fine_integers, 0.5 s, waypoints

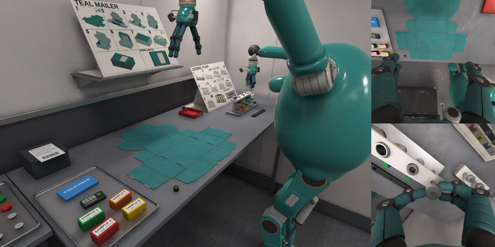R 438 -357 128, -1 -3 -100, 64 -77 1, 19, tips 0 -20 128, 12 16 130, -12 16 130. L 396 378 398, 1 1 -100, 0 -100 -1, 126, tips 0 75 145, 12 -74 147, -12 -74 147. Base. Camera -129 1036 461, 58 -72 -38, -78 -63 0
43833,-35707,12784,29329,10686,-334,1906,0,-1993,12842,1152,1623,13014,-1152,1624,13016,39561,37803,39769,-31363,-13,-86,12610,0,7515,14544,1151,-7408,14653,-1152,-7408,14653,0,0,0

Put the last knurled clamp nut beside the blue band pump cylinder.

43895,-35734,10623,29238,10734,-347,452,0,-355,11926,1151,260,12299,-1151,187,12305,39542,37816,39778,-31364,-12,-90,12610,0,7515,14544,1151,-7408,14653,-1151,-7408,14653,0,0,-1
